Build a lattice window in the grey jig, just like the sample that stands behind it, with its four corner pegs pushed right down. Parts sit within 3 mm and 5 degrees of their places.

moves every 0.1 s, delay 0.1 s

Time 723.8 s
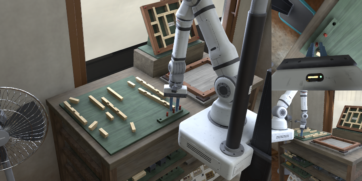C532 R550727576499599487401501512017e570575559

R499502496500500501482
hold
hold
hold
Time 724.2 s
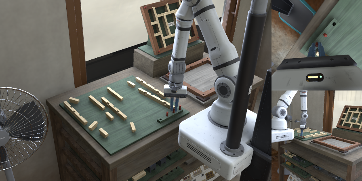C532 R550727576500599487401501512009e570575559

hold
hold
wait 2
R499494497
R500486498
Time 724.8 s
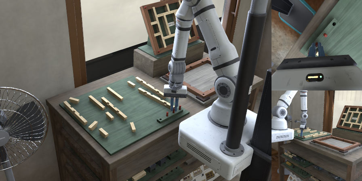C532 R550727576500599487401501512008e570575559

R503476500500498501500
R508471503500496501500
R518470512500491501500
R528475520499486500500
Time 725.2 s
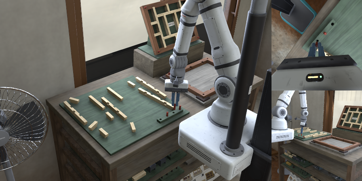C532 R552718577499599487400500510008e577568552

R534483526499483500500
R535491527500482500500
R536496527500482500500
R536499526500482500500
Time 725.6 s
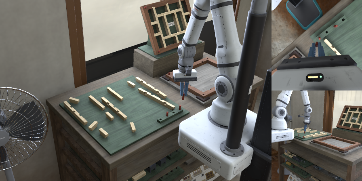C532 R564710587502599486401500487008e588565549

R537501527500482500500
R537501527501482500500
R537503527500482500500
R536504527500482500500
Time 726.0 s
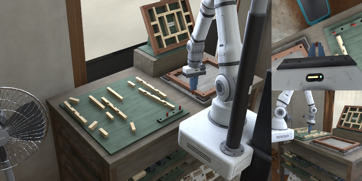C532 R579709598505599487407500462008e595566554

R533507525500484500500
R529509521500487500500
R520514514501490500500
R513517508501494500500
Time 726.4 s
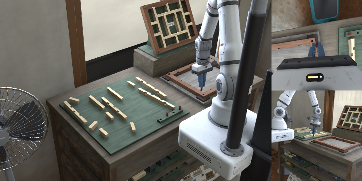C532 R592711609508599488418500443008e600569561

R506515502
R503511500
R502506498500500500500
hold
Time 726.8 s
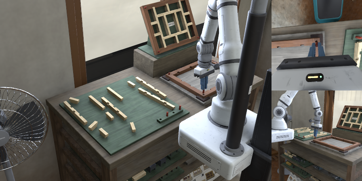C532 R594717611509599490421500438008e600572567

hold
hold
hold
R503500500
R504499500
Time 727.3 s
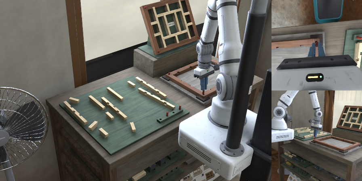C532 R594717611509599490421501438008e600572568

R504499500
R503500500
hold
hold
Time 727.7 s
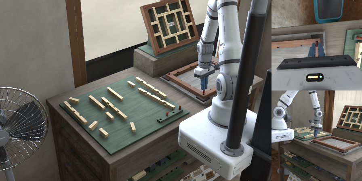C532 R595717611509599490421501438008e601572568

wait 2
R502501499
R502503499
R503504499
R503504500
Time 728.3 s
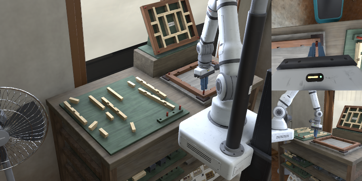C532 R595718611509599490421501438008e601572568

R502504500
R502504499
R502505499
R502507499
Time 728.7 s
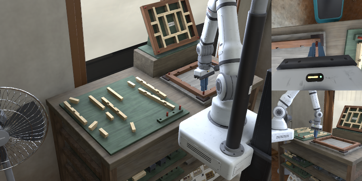C532 R595719611509599489421500438008e600573570

R502507500
R502506499
R503506499
R503507499
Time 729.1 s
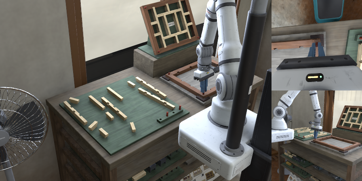C532 R595722611509599490421500438008e600575572

R502507500
R502507499
R502506499
hold
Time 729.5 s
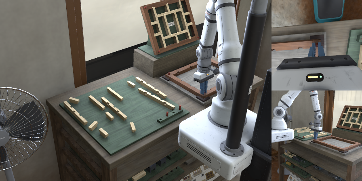C532 R595724612509599489421500438008e600576574

hold
R499500497
hold
R501500498500500500500
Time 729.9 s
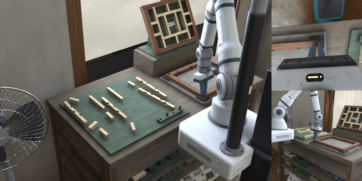C532 R595724611509599490421501438008e600577574

hold
R501501498500500501514
R501501498500500501509
hold
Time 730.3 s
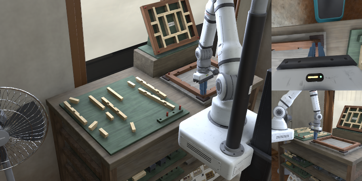C532 R594724611509599490421501438008e599576574

hold
R503500499
hold
hold
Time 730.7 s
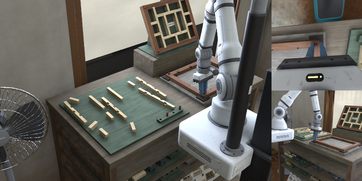C532 R594724611509599490421501438017e599576574

hold
hold
R503495500
R503488500
R498482496
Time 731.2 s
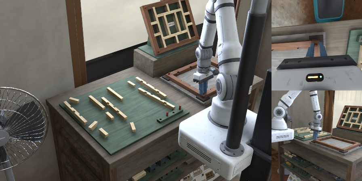C532 R594724611509599490421501438017e600576573

R489479488
R477482480
R468488473
R463495469
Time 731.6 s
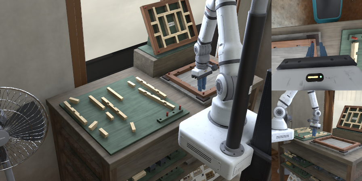C532 R589716607509599490421501438017e597570564

R462499468
R462501468
R463503469
R466505472
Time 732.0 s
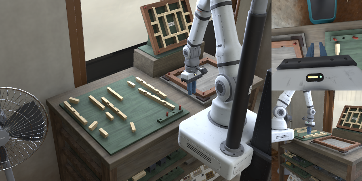C532 R573714594509599490421501438017e589568557

R471507476
R479511482
R486514488
R494514494
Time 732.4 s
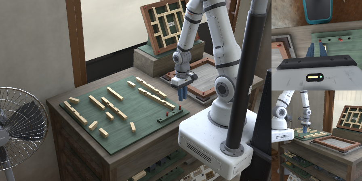C532 R561717584509599490421501438017e580568554

R498510498
R501506499
R501502499
hold
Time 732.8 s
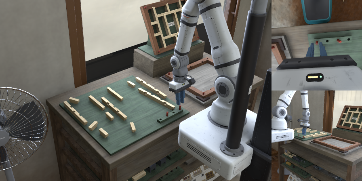C532 R559721583509599490421501438017e577571557

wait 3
R500501499
hold
hold
R500501498
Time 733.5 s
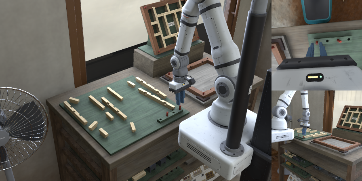C532 R559721583509599490421500438017e576571557

hold
hold
R501502499
R501503499
R501506499
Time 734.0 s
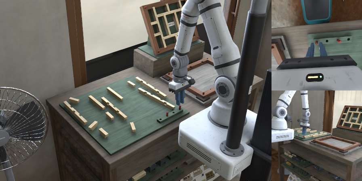C532 R559721583509599490421500438017e576571557

R501509499
R501511499
R501510499
R501508498
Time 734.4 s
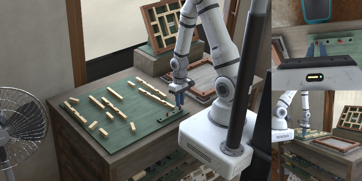C532 R559724583509599490421500438017e574573560

R501506499
hold
hold
hold
